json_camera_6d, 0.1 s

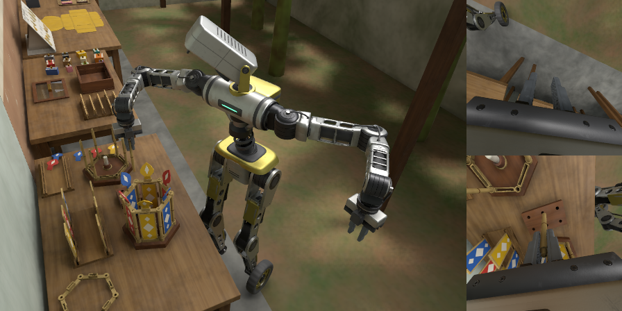R -438 -36 1556, -5 77 63, 91 -23 34, 11. L 384 243 1144, -5 77 63, 58 54 -61, 27. Base. Camera 1233, 5 -77 -63
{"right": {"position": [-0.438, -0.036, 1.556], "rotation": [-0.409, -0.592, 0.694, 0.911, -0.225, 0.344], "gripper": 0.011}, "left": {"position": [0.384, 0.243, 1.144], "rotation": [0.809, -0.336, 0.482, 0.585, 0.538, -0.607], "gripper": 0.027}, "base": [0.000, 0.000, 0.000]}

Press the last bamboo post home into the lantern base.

{"right": {"position": [-0.479, -0.050, 1.570], "rotation": [-0.408, -0.594, 0.693, 0.911, -0.222, 0.346], "gripper": 0.000}, "left": {"position": [0.384, 0.243, 1.144], "rotation": [0.809, -0.336, 0.481, 0.585, 0.537, -0.608], "gripper": 0.027}, "base": [0.000, 0.000, 0.000]}
